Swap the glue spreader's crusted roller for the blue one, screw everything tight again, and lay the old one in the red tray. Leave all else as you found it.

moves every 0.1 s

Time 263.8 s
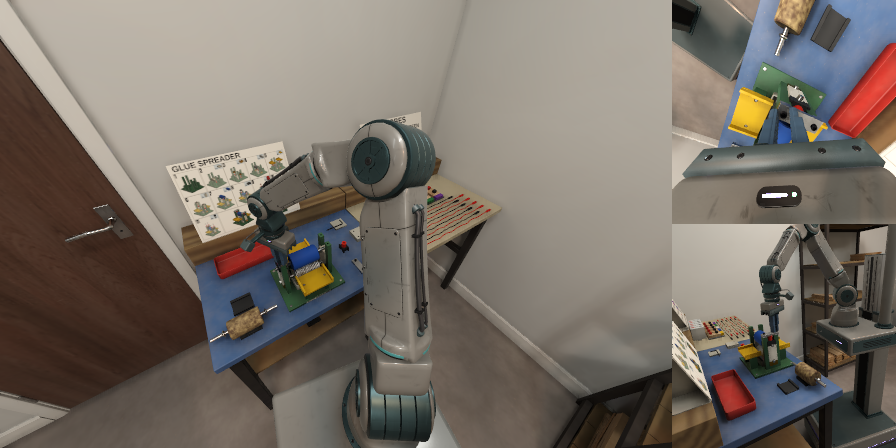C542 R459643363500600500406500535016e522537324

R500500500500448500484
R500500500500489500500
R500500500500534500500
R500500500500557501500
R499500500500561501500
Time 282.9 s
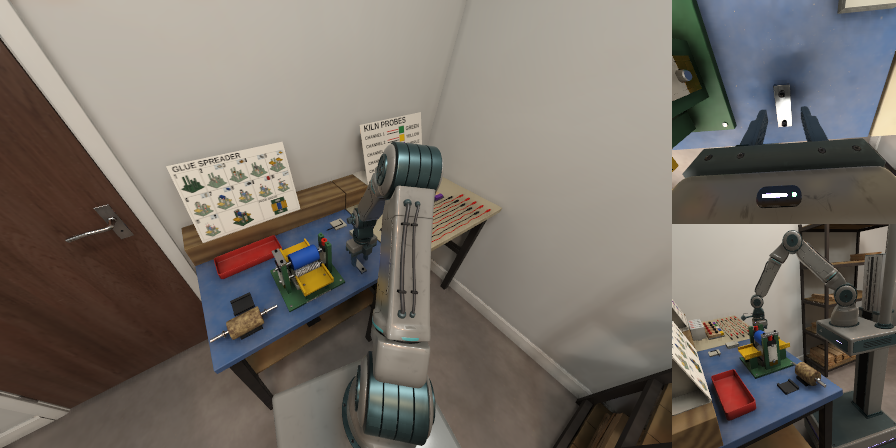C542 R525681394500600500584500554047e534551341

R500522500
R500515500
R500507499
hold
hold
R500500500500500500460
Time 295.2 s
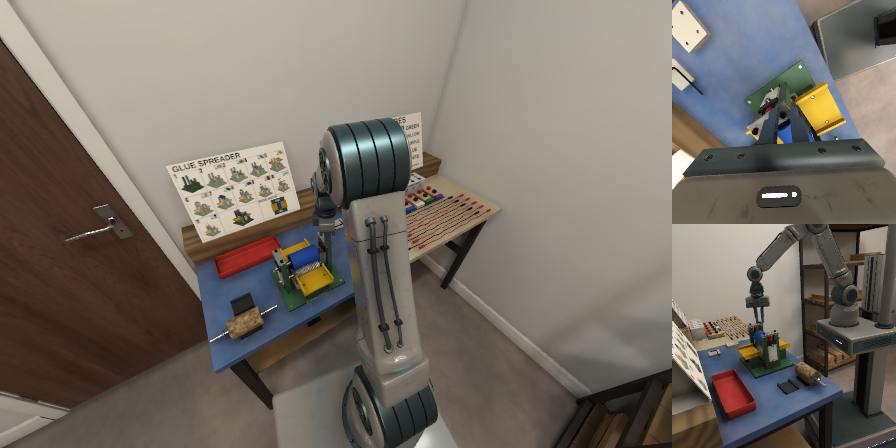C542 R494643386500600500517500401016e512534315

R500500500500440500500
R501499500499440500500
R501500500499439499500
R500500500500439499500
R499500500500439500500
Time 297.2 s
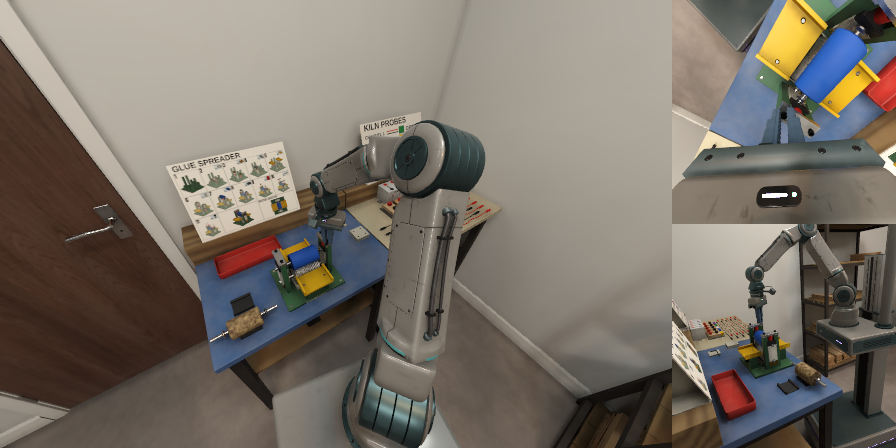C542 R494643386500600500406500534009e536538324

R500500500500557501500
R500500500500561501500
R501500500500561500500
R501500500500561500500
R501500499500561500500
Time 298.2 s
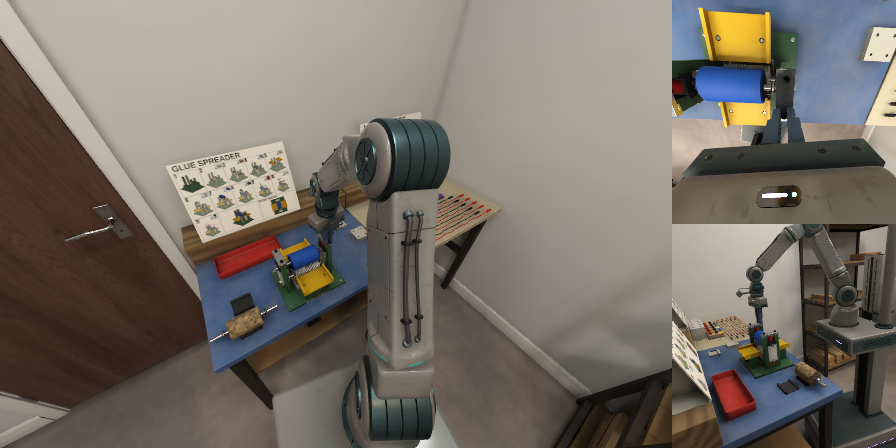C542 R494643386500600501583500555009e522534318

R501500498499561501500
R500500498499561500500
R500500498499561500500
R500500498499560501500
R500500498500560501500
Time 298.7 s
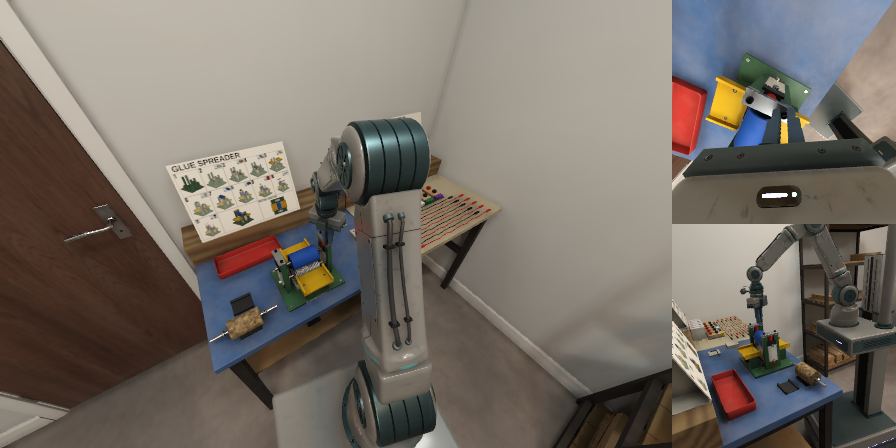C542 R494643386500600500586500449009e516534317

R500500498500561500500
R499500498500561500500
R499500498500561501500
R499500498500561501500
R499500499500560501500
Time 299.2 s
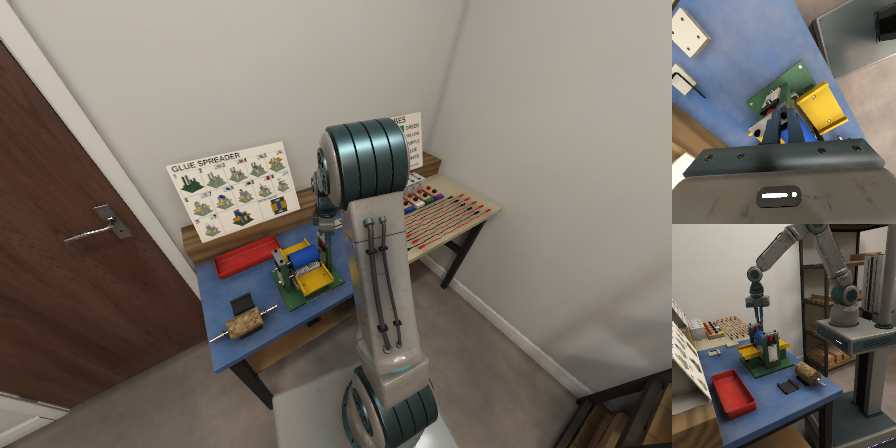C542 R494643386500600500490500400008e510534315

R499500499500560501500
R499500499500556501500
R499500499500536500500
R499500499500514500500
hold
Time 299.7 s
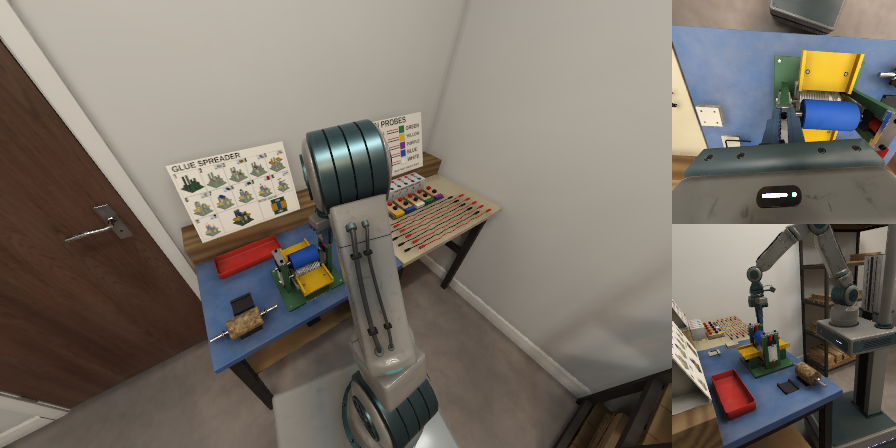C542 R494643386500600500424500436008e505534313

hold
R499500500499474500514
R499500500499449500507
R500500500500439500500e516498504
R501500500500439500500
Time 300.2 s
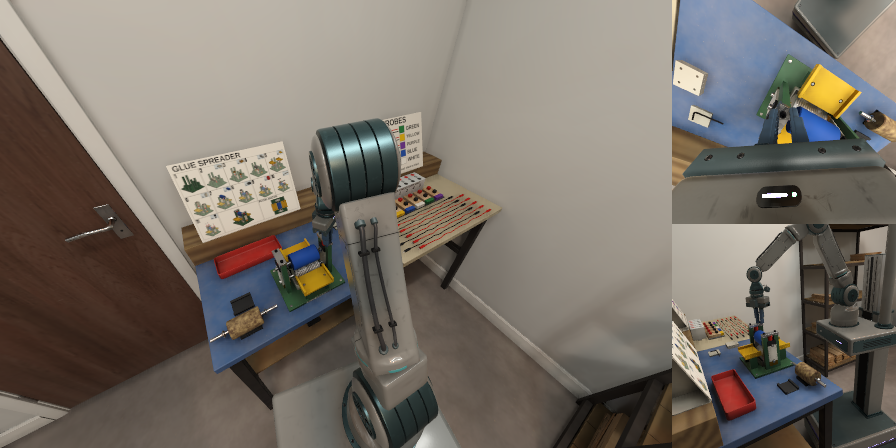C542 R494643386500600500472500404015e509534315

R501499500500439499500
R500500500500439499500
R500500500500439500500
R500500500500439500500
R500499500500439500500
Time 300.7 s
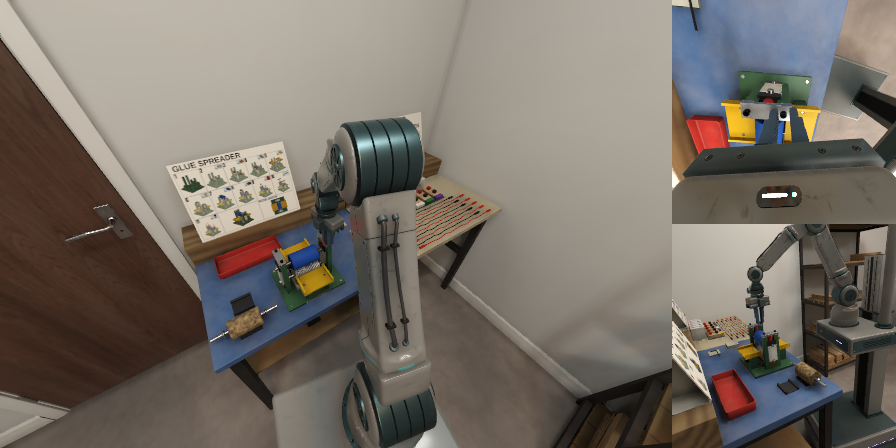C542 R494643386500600500574500433015e515534316

R500500500500440499500
R500500500500440499500
R500500500499439499500
R500500500499439499500
R500500500500439500500
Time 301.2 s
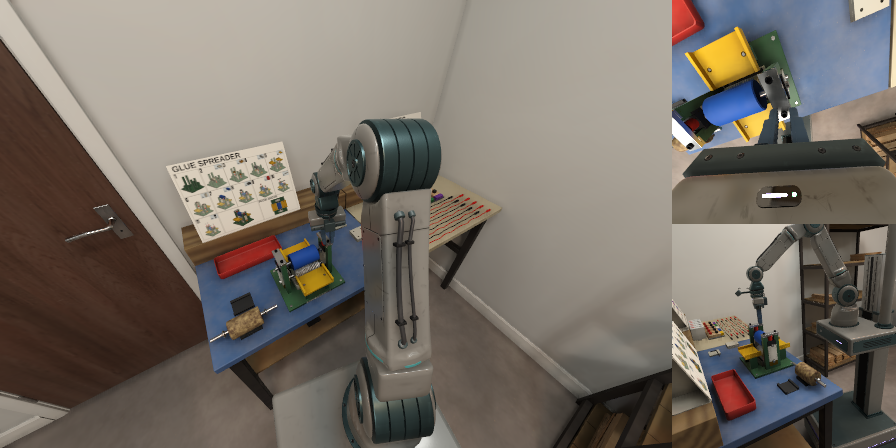C542 R494643386500600500592500538015e521534318

R500500500500439500500
R500500500500440499500e515502505
R500500500500440499500
R501500500500439500500
R500500500500439500500
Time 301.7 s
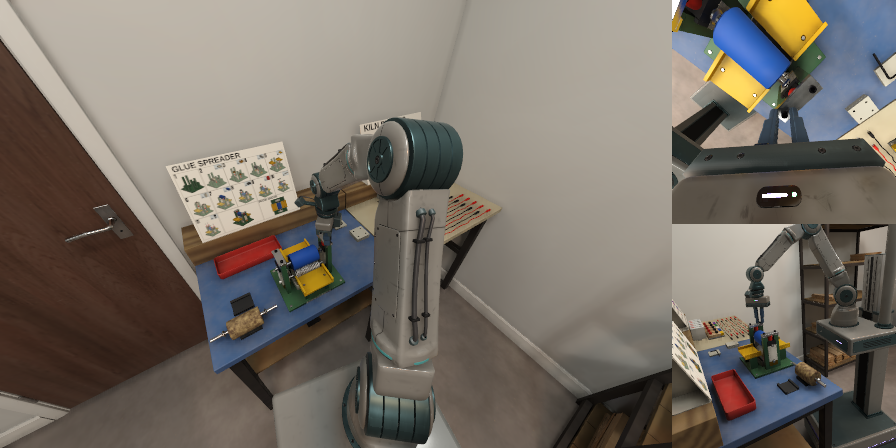C542 R494643386500600500505500600015e528535320

R500500500500439499500
R500500500500439499500
R500500500500440499500
R500499500500440500500
R500500500500447500484
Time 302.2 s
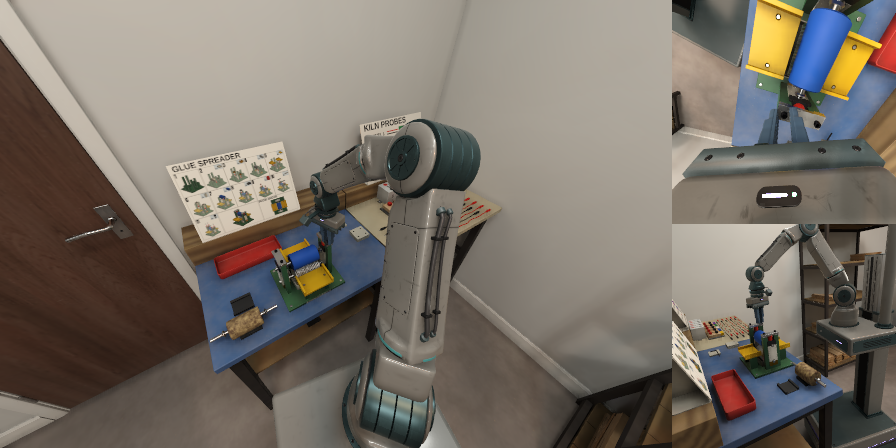C542 R494643386500600500412500548015e536537323

R500500500500489500500
R500500500500534500500
R500500500500557500500
R500500500500561501500
R500500500500561501500
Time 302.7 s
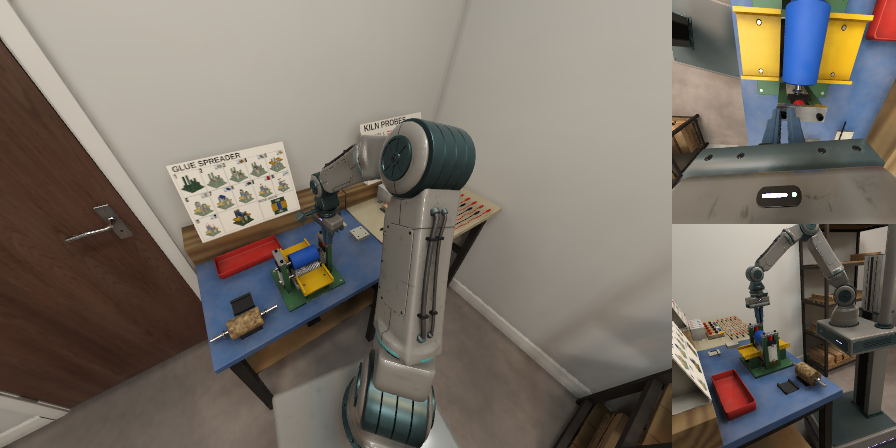C542 R494643386500600500445500583008e532536322

R500500499500561500500
R501500499500561500500
R501500499500561500500
R501500499500561501500
R501500499500561501500
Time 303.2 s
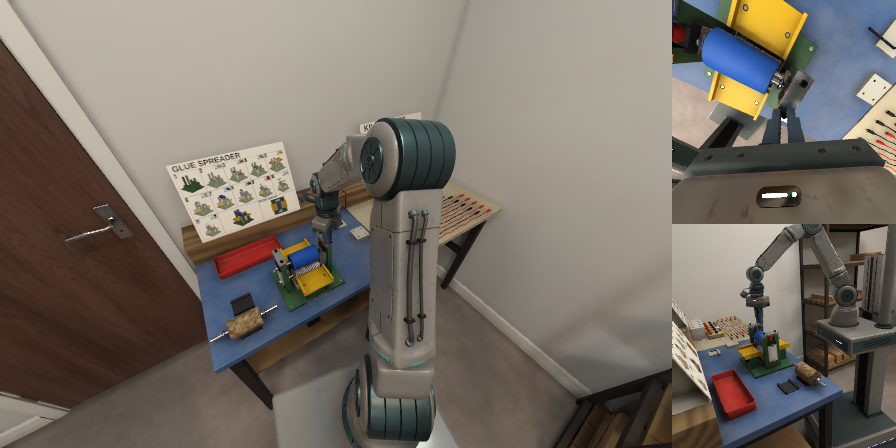C542 R494643386500600501552499586008e524534319

R500500498499561501500
R500500498499560500500
R500500498499560500500
R500500498500561501500e493500498
R500500498500561501500
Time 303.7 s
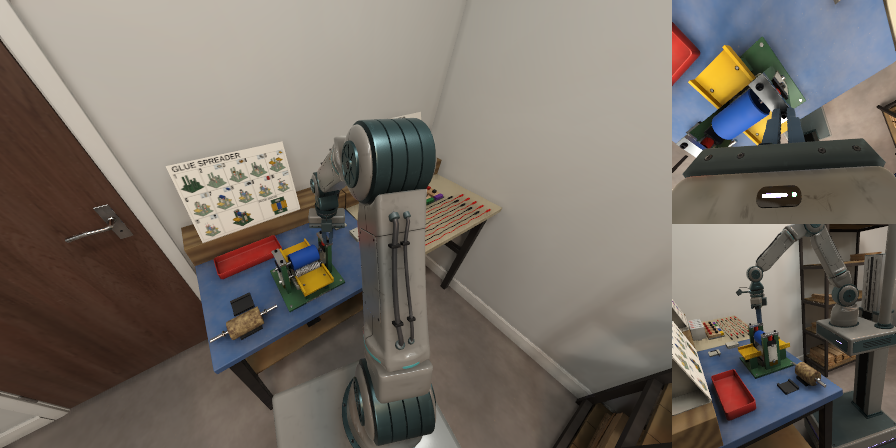C542 R494643386500600501600500491008e518534317

R500500498499560501500
R500500498499560501500
R500500498500561501500
R500500498500561500500
R500500498500561500500
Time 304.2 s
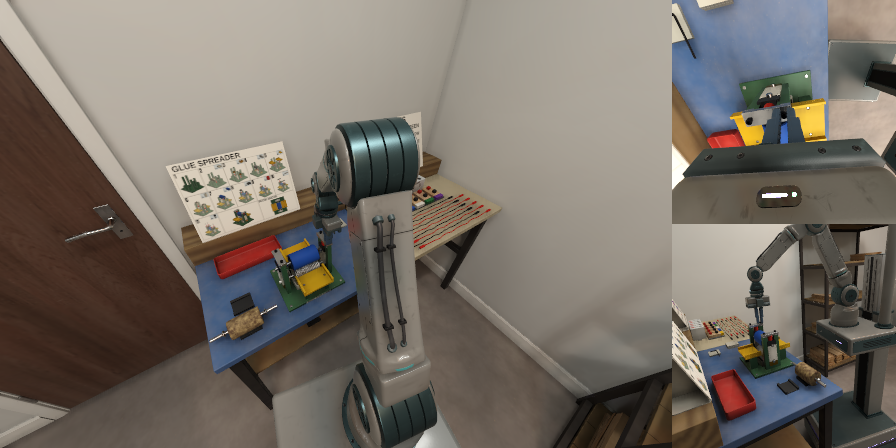C542 R494643386500600501535501406008e513534315

R499500498500561501500
R499500499500560501500
R499500499500560501500
R499500499500557501500
R499500499500536501500
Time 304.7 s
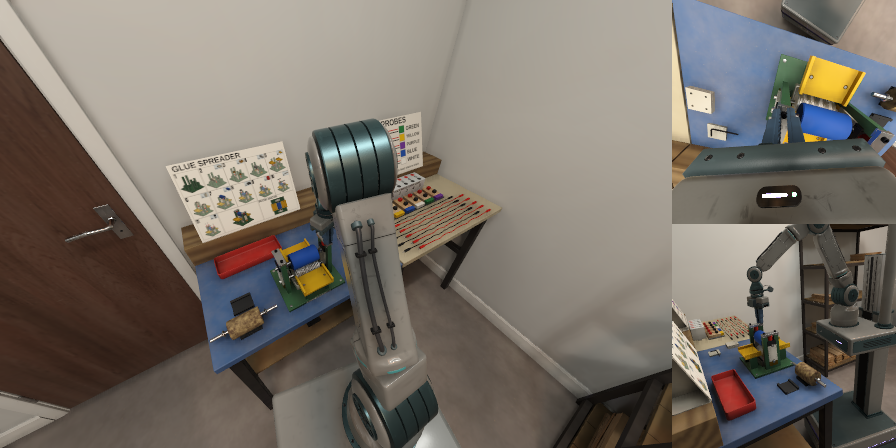C542 R494643386500600501432500427008e506534314

R500500499499513500500
hold
hold
R500500499500475500514
R499500499500450500507
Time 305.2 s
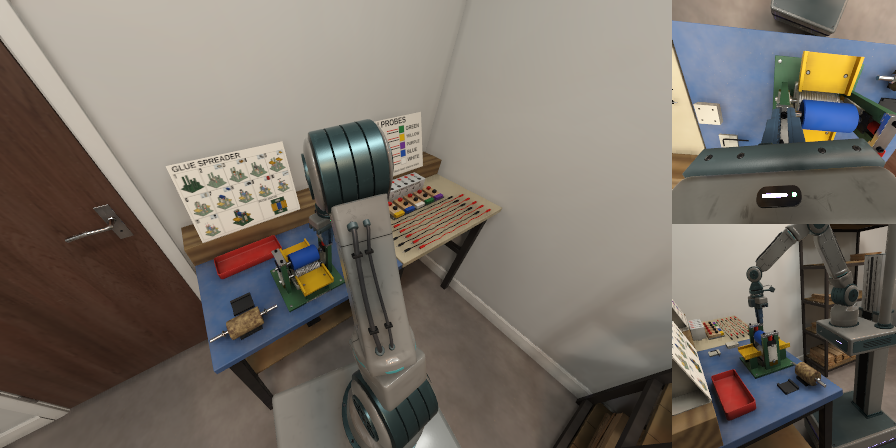C542 R494643386500600500433500426021e507534314

R500500500500439500500
R500500501500439499500
R500500500500439499500
R500499500500439500500
R501499500500439500500
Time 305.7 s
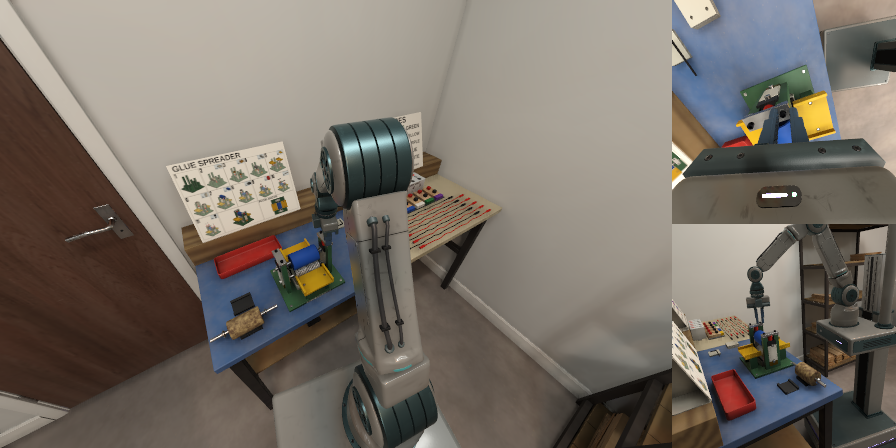C542 R494643386500600500538500407015e512534315

R500500500500439499500
R500500500499439499500
R500500500499440499500e514501505
R500500500500440500500
R500500500500439500500
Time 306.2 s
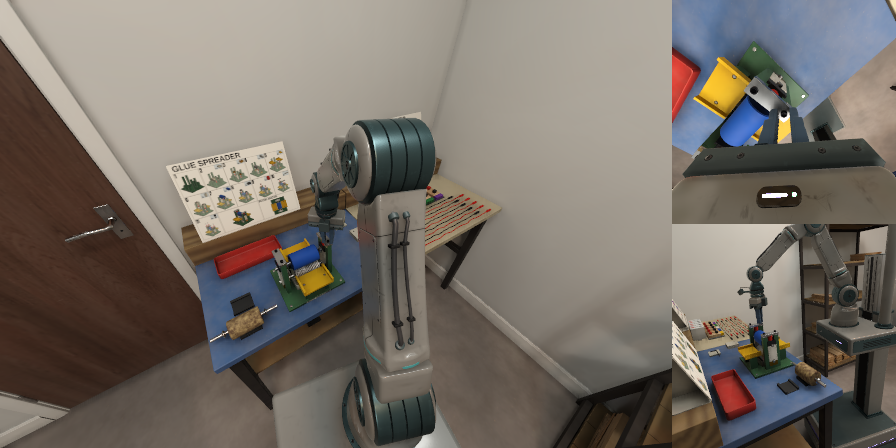C542 R494643386500600500600500494015e519534317

R500500500500439499500
R500500500500439499500
R500500500500439500500
R500500500499440500500
R500500500500440499500
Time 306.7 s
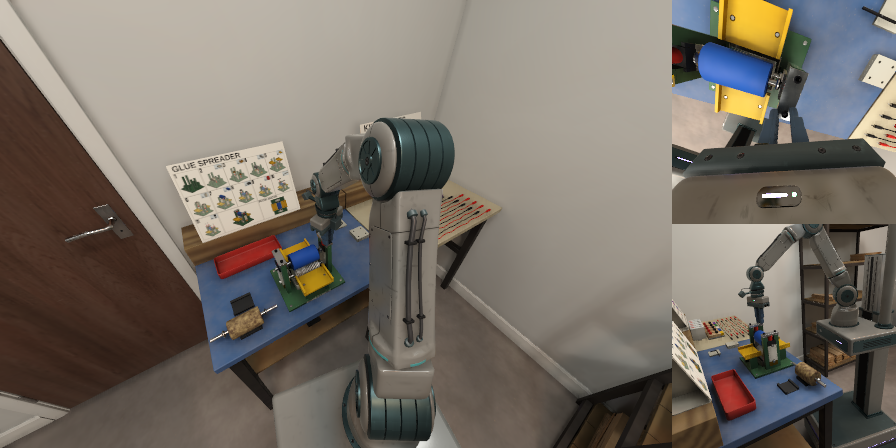C542 R494643386500600500548500587015e525534319

R500500500500439499500
R500499500500439499500
R500500500500439499500
R500500500500439500500e518504506
R500500500500440500500
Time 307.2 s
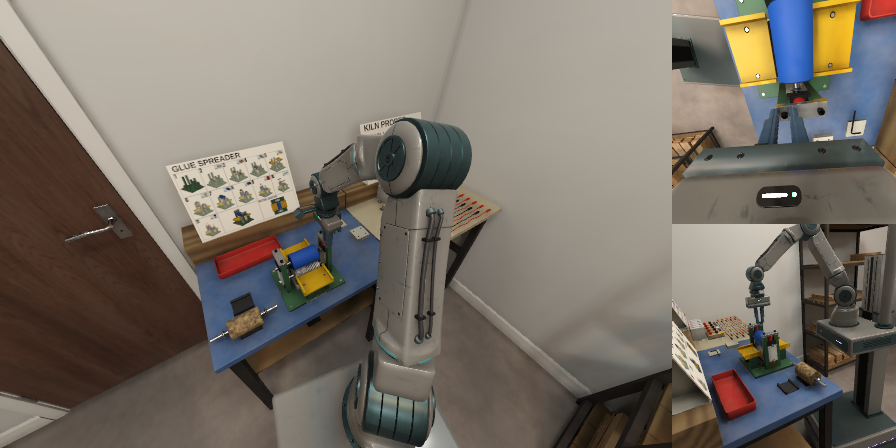C542 R494643386500600500442500581015e532536322

R501500501500440500500
R500500500500447499485
R500500500500489500500
R500500500500534500500
R500500500500557500500
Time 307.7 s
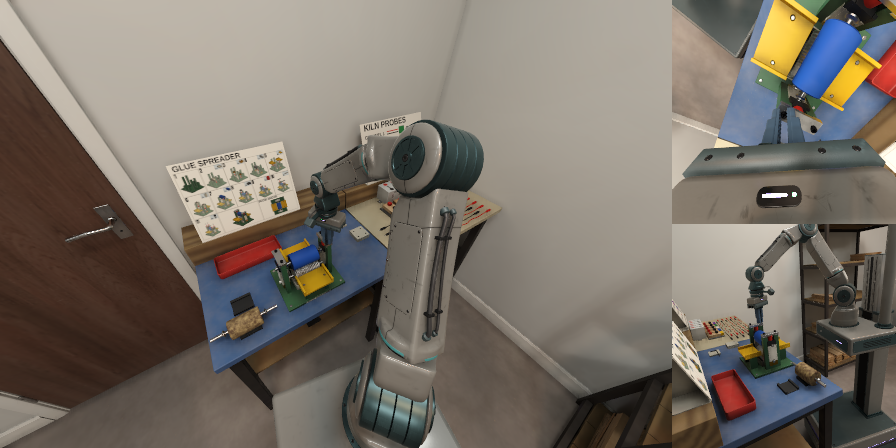C542 R494643386500600500414500551008e535537323

R500500500500561501500
R500500499500561501500
R500500499500561500500
R501500499500561500500
R501500499500561500500
